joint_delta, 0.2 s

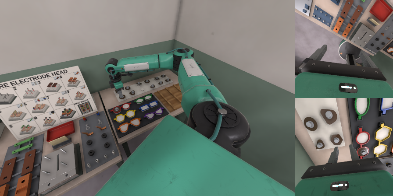R joints 84 56 -93 97 -94 83 -29, 602 -349 69, 0 0 -100, -94 35 0, 36. L joints 85 51 -59 118 101 -115 68, 478 249 290, 0 0 -100, 0 -100 0, 110. Torso joints 613. Base. Head -49 45. Camera 108 -62 582, 45 -53 -71, -76 -65 0

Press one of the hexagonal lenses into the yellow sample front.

R493500501456499491457500 L500500500501500500500500 B500500500
